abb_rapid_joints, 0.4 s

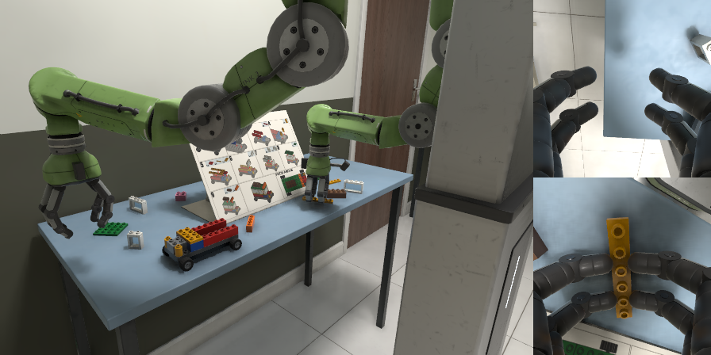R joints 3 -26 32 86 36 -112 -84, 366 -211 13, 0 0 -100, -47 89 0, 11, tips 18 -14 129, 18 12 129, -18 13 130, -18 -13 130. L joints 30 0 43 58 135 126 -162, 468 424 112, 0 0 -100, 5 -100 0, 45, tips 19 31 147, 18 -30 147, -18 -31 147, -18 30 147. Torso joints 770. Base. Camera -237 587 413, 69 -66 -31, -69 -72 0
T_ROB_R: MoveAbsJ [2.6,-26.4,32.3,85.8,36.4,-111.8,-83.9], vmax, fine, tool0;
T_ROB_R: g_MoveTo 10.6;
T_ROB_R: Set_thumb [18.4,-14.2,129.1];
T_ROB_R: Set_index [18.4,12.4,129.4];
T_ROB_R: Set_middle [-18.4,13.3,129.8];
T_ROB_R: Set_ring [-18.4,-12.7,129.6];
T_ROB_L: MoveAbsJ [30.3,0.0,43.3,58.0,135.2,126.4,-162.3], vmax, fine, tool0;
T_ROB_L: g_MoveTo 45.2;
T_ROB_L: Set_thumb [18.6,30.8,146.6];
T_ROB_L: Set_index [18.4,-30.4,146.9];
T_ROB_L: Set_middle [-18.4,-30.9,146.6];
T_ROB_L: Set_ring [-18.4,30.5,146.7];
Set_torso [769.8];
Set_base [0.0,0.0,0.0];

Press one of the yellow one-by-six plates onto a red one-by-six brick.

T_ROB_R: MoveAbsJ [1.5,-27.4,34.2,86.9,37.8,-114.6,-81.3], vmax, fine, tool0;
T_ROB_R: g_MoveTo 7.6;
T_ROB_R: Set_thumb [18.4,-13.3,128.7];
T_ROB_R: Set_index [18.4,9.5,127.6];
T_ROB_R: Set_middle [-18.4,9.9,127.7];
T_ROB_R: Set_ring [-18.4,-9.0,127.8];
T_ROB_L: g_MoveTo 45.7;
T_ROB_L: Set_thumb [18.6,31.4,146.5];
T_ROB_L: Set_index [18.4,-30.6,146.9];
T_ROB_L: Set_middle [-18.4,-31.4,146.6];
Set_base [0.2,0.0,0.0];
